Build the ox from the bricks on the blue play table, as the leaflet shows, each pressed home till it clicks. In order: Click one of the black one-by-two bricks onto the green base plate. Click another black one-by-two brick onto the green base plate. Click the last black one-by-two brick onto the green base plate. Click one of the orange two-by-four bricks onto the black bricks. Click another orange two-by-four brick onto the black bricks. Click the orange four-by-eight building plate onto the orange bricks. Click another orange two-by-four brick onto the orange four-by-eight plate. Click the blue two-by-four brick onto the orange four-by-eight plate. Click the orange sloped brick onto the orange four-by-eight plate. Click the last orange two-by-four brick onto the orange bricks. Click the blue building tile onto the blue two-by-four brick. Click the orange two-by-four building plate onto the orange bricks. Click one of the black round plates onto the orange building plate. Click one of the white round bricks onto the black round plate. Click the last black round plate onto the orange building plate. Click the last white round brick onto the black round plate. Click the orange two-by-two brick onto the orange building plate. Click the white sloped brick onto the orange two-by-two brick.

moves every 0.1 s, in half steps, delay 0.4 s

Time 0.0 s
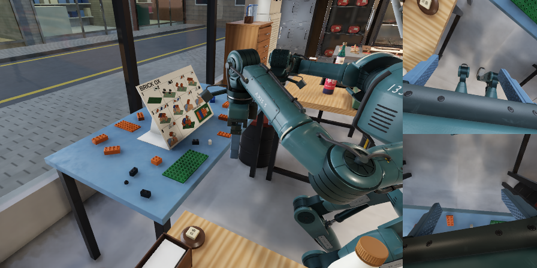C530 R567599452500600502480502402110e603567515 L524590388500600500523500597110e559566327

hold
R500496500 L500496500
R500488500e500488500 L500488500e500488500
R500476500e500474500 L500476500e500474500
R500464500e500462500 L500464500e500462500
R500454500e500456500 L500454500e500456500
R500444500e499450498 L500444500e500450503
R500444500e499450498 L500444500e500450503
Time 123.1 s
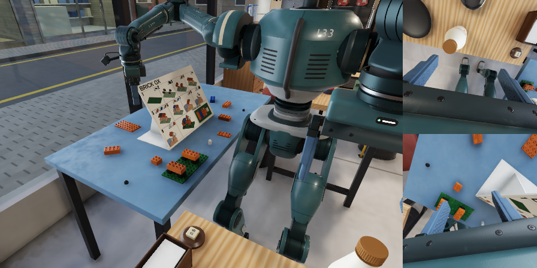C530 R439579458501600498480502598078e480510520 L548560310499600500416500554110e617536324

R466498590501530502500e525498513
R465500588501530502500
R464502587500530500505
R458508583502528499500
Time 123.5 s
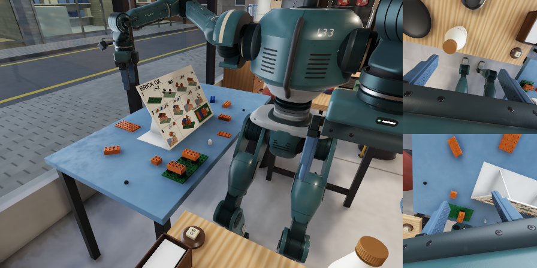C530 R432573472501600497502503600078e486508522 L548560310500600500416500554110e617536324

R454514581503528500500
R453520580501526502500
R455522576501526502500e479522496
R461520566500522500500
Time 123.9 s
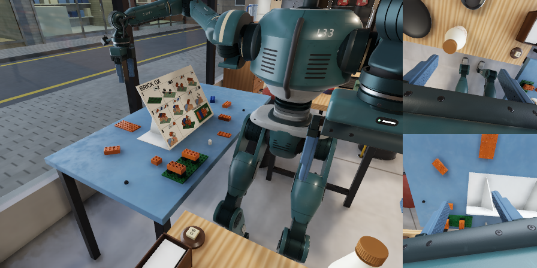C530 R424573490500600497524503597080e490507525 L548560310499600500416500554110e617536324

R469518555500518500500
R478512540501514502504
R487508525501510502500
R491504512501504502497
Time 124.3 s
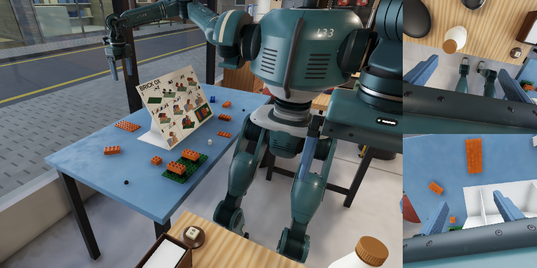C530 R414577509500600498545502589083e485511523 L548560310499600500416500554110e617537324

hold
R500500500
hold
hold
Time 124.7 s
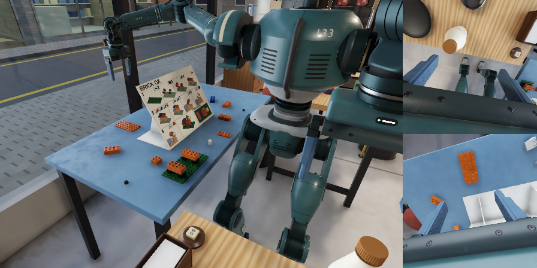C530 R410579517499600498553502585087e483513523 L548560310499600500416500554110e617537324

hold
hold
hold
R499500498
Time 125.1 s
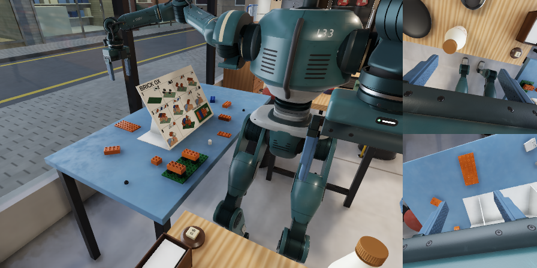C530 R409579517499600498553502585084e483513523 L548560310500600500416500554110e617537324

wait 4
Re494480489
Re491466482
Re491462479
R500498500500500500500e490466480
Re490468477
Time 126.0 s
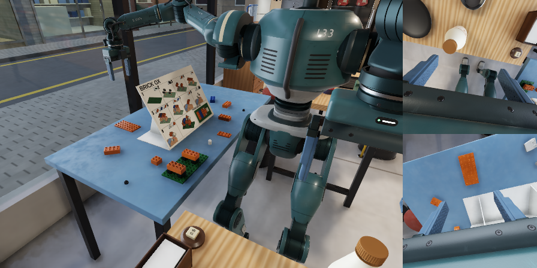C530 R409579517499600498553502585084e483511522 L548560310500600500416500554110e617537324

hold
R500500500
hold
hold
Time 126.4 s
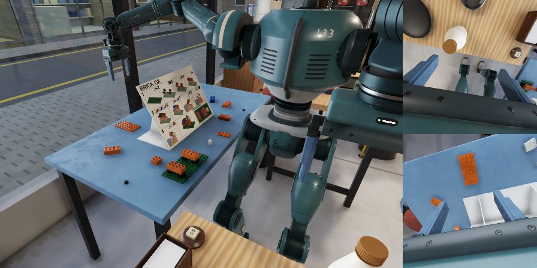C530 R409579517499600498553502585084e481504517 L548560310500600500416500554110e617536324

hold
R498512501
R497528502
R494548505
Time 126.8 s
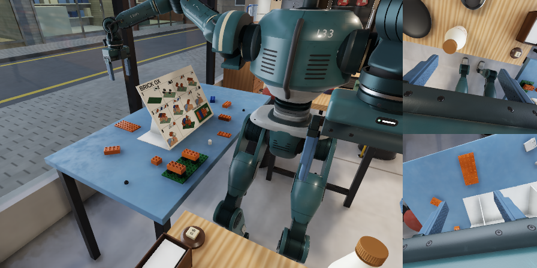C530 R409579517499600498553502585084e480503517 L548560310500600500416500553110e617537324

R492564506
R491578505
R492584503
R496586501
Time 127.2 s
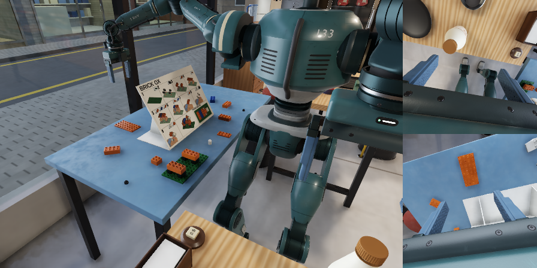C530 R409585517499600498553502585084e479506517 L548560310499600500416500554110e617537324

R498586501
R500588500
R501588502
R501588502
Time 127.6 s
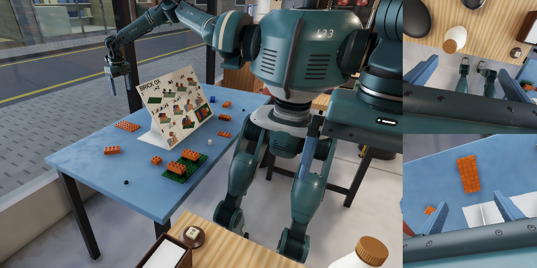C530 R407600518500600498553502585084e474512516 L548560310499600500416500554110e617537324

R498586501
R497576500
R497562500
R500542500
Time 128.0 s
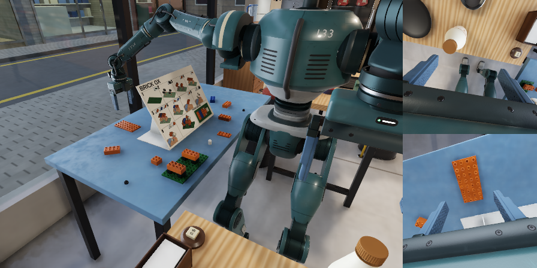C530 R407621518500600498553502585084e466523511 L548560310499600500416500554110e617537324

R500528500
hold
hold
R500500500
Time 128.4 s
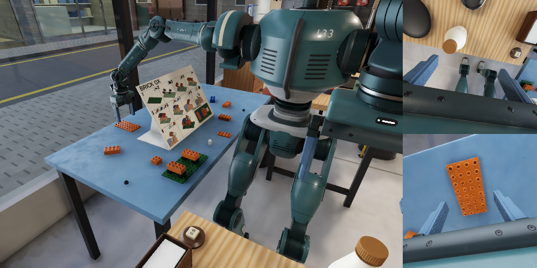C530 R407634518499600498553502585084e461531505 L548560310500600500416500554110e617537324

hold
R500502500500500500503
R500506500
R502510499500500500490
R502518499
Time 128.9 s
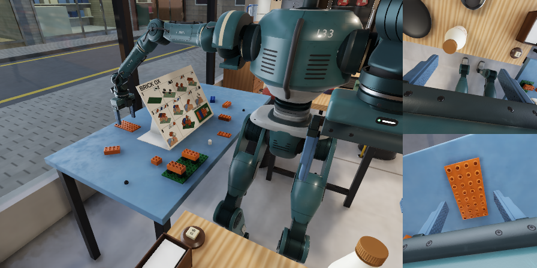C530 R407636518499600498553502585084e460532504 L548560310500600500416500554110e617537324

R499524498
R499526498
R497524500
R497518500
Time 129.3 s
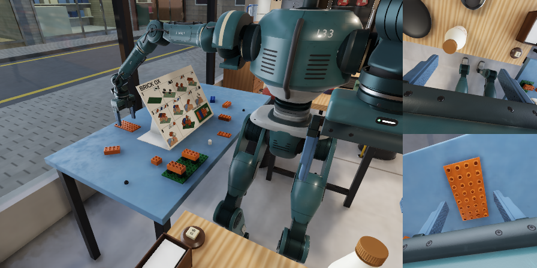C530 R407638518499600498553502585076e459534503 L548560310500600500416500554110e617537324

R500514500
hold
hold
hold
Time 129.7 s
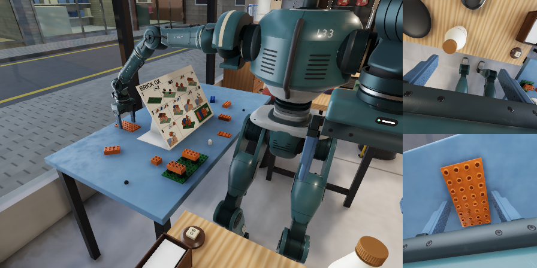C530 R407642518499600498553502585076e457537500 L548560310500600500416500554110e617537324

R502502499
hold
R503504500500498500500
hold
hold
